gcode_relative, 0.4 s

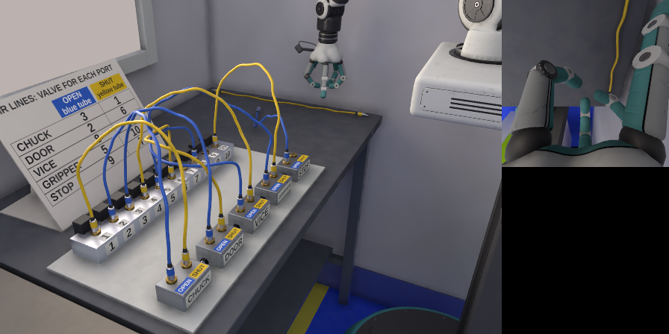R 518 -330 970, 0 0 -100, -81 -59 0, 28, tips 0 -21 133, 110 -36 131, 13 17 133, -13 18 132, -111 -36 131. Base. Camera 51 1042 1442, 42 -77 -47, -88 -47 -1

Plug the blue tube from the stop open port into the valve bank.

G91 G1 X-0.2 Y2.9 Z1.0 A0.0 B0.0 C0.0 S27.7
M100 (base) -0.1 2.4 0.0
